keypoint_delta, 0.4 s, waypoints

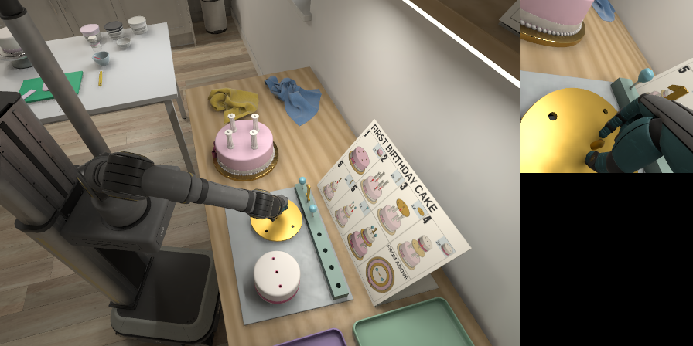R 16 847 523, -7 100 -1, 65 6 76, 12, tips 13 22 104, 13 57 105, 5 37 61. Base. Camera 882, -3 77 63, 100 4 0

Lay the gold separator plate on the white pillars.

R500502500507500509493499492t500508501i500491501m500500500
